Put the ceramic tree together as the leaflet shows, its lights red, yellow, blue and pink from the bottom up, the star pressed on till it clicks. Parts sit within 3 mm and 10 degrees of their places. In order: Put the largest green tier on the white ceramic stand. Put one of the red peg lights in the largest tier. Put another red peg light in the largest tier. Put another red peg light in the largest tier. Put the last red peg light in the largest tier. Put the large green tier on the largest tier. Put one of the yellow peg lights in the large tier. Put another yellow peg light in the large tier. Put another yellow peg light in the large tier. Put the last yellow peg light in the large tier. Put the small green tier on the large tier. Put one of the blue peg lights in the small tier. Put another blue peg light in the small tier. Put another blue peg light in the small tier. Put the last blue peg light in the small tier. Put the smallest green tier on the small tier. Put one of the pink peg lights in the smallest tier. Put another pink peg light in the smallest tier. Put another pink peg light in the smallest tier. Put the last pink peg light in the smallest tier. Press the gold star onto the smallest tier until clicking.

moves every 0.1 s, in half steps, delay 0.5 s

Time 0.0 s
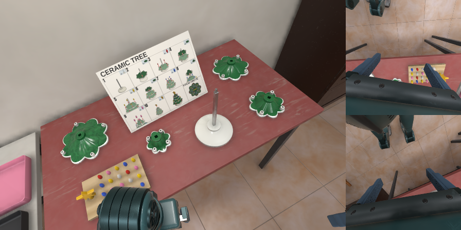C555 R570620258499600499401499485110e634600285 L469626258500600502401500484110e465592187

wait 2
L496500502502498501500
L489502507504498505500
L479504511508496507500
L472504516510494511500
L464504518513492513500
L456504523516490516500
L450502526521490519500e497508489
L441498530523490523500
L433494530525488524500
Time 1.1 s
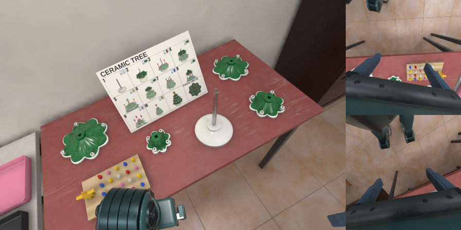C555 R570620258499600499401499485110e634600285 L466626260496600505402497482110e465593187

L427492533528488528500
L421484535530490532500e497516489
L419478535531492534500
L416468536531492537500
L418462537534494541500
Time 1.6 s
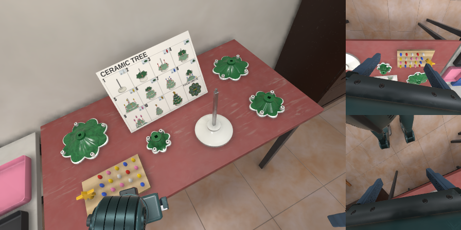C555 R570620258499600499401498485110e634599285 L453627267478595521405485472110e464595185

L421454535532498544500e493524491
L429446534533502547500e493524491
L437438535532506549500
L448432537532510552500
L461428538528512554500
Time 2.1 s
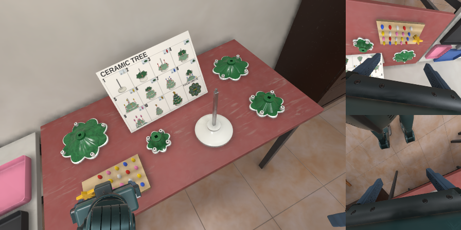C555 R570620258499600499401499485110e634600285 L431622277450576542415468458110e463600182

L479426539526516555500
L497426540522520557500e495530501
L515428541518524560500e494532503
L535436544513528561500e494530506
L552442545509530563500e496526507
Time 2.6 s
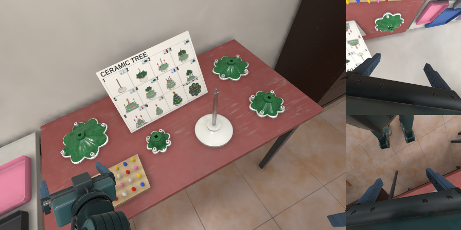C555 R570620258499600499401498485110e634599285 L414607287428534561432448449110e461607181

L565456543502530564500e496524507
L577468543497532563500e495522509
L584482543492532565500
L589500541487530569500
L589516539482526570500
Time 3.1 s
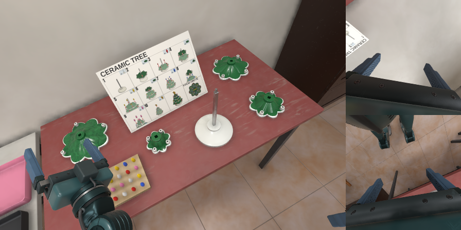C555 R570620258499600499401499485110e634599285 L416589298438487577455426451110e459614182

L585530534478524568500
L577546531474522568500
L567558528472518567500
L556568524470516566500
L546576520467514564500
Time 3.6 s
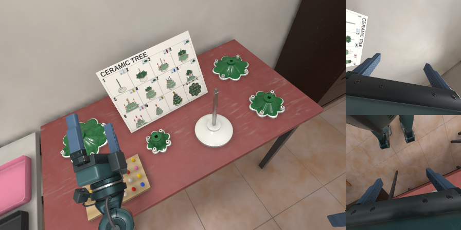C555 R570620258499600499401499485110e634600285 L437584309477467591494407464110e458619184

L529580515467510560500
L517582510466506557500
L506582506467504555500
L494578503468502551500
L484572500469500549500e499504509
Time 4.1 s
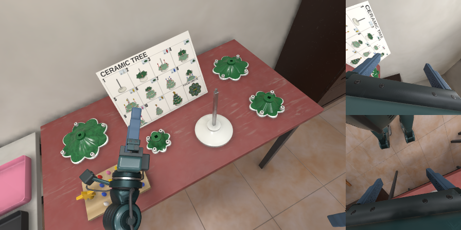C555 R570620258499600499401499485110e634600285 L454598316509488599547413485110e458622187

L477564496471496545500e499502509
L475556492471496541500e498504508
Re501500498 L470550492474494536500e500498507
L467540490478494533500
L467532490480494530500
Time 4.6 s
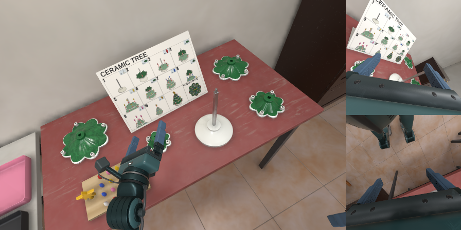C555 R570620258499600499401499485110e634600285 L455619317511523597583444504110e458624190

L469530489479494527500
L473522491484494523500
L477516491489494519500
L482512492492494514500
L487508495492496509500
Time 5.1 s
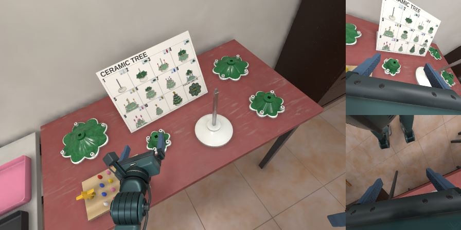C555 R570620258499600499401499485110e634599285 L447631315494545589596478517110e457624192

L492504498
L497500501499500502500
hold
hold
hold
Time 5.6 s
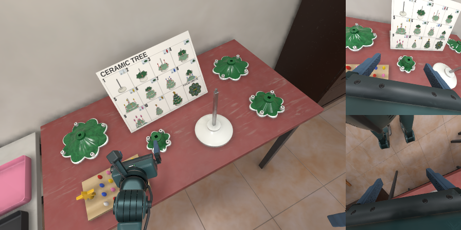C555 R570620258499600499401499485110e634599285 L441636312481553582597498523110e457625193

R502502501496500502500
R504504500490500506500
R509506501482502508500e526522511
R512508503472502511500e538530513
R517508503465504516500e551544516
R520508505457506521500e564556517 L500500500
R525508505451508524500e573564513
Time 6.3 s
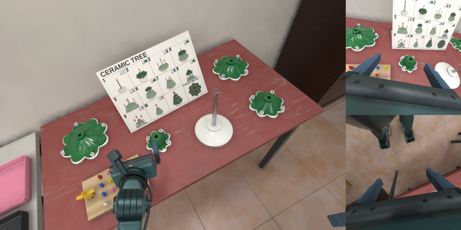C555 R570620258498600498401498485110e634600285 L441636312480554582597499524110e457625194

R528504507446512528500e584574508
R532502512442516531500e593582499
R536498517441520533500e599584486
R541494522440526534500e604582473 Le500500500
R544492531440530534500e608580459
